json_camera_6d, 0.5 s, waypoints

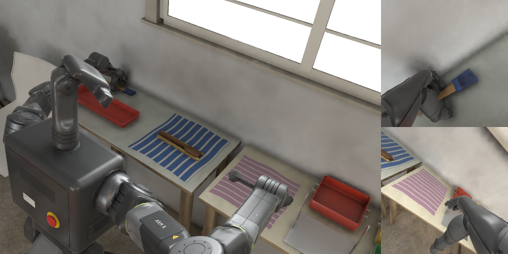R 220 248 1004, -7 77 64, 58 -49 65, 96, tips 15 -12 123, 21 106 124, 4 106 125, -13 107 122, -28 104 102. L -355 -192 1719, -7 76 64, -52 52 -68, 18, tips 17 -23 107, 17 -70 107, 7 -44 75, -10 -40 66, -21 -39 60. Base. Camera 1757, 7 -77 -64
{"right": {"position": [0.220, 0.248, 1.004], "rotation": [-0.814, -0.415, 0.407, 0.577, -0.491, 0.653], "gripper": 0.096, "thumb": [0.015, -0.012, 0.123], "index": [0.021, 0.106, 0.124], "middle": [0.004, 0.106, 0.125], "ring": [-0.013, 0.107, 0.122], "little": [-0.028, 0.104, 0.102]}, "left": {"position": [-0.355, -0.192, 1.719], "rotation": [0.850, 0.381, -0.365, -0.523, 0.520, -0.675], "gripper": 0.018, "thumb": [0.017, -0.023, 0.107], "index": [0.017, -0.070, 0.107], "middle": [0.007, -0.044, 0.075], "ring": [-0.010, -0.040, 0.066], "little": [-0.021, -0.039, 0.060]}, "base": [0.000, 0.000, 0.000]}

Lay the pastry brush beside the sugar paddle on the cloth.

{"right": {"position": [0.219, 0.248, 1.004], "rotation": [-0.814, -0.415, 0.407, 0.577, -0.491, 0.652], "gripper": 0.096, "thumb": [0.015, -0.012, 0.123], "index": [0.021, 0.106, 0.124], "middle": [0.004, 0.106, 0.125], "ring": [-0.013, 0.107, 0.122], "little": [-0.028, 0.104, 0.102]}, "left": {"position": [-0.355, -0.186, 1.723], "rotation": [0.849, 0.381, -0.365, -0.523, 0.520, -0.675], "gripper": 0.019, "thumb": [0.017, -0.023, 0.107], "index": [0.017, -0.070, 0.108], "middle": [0.007, -0.044, 0.074], "ring": [-0.010, -0.040, 0.066], "little": [-0.021, -0.039, 0.060]}, "base": [0.000, 0.000, 0.000]}
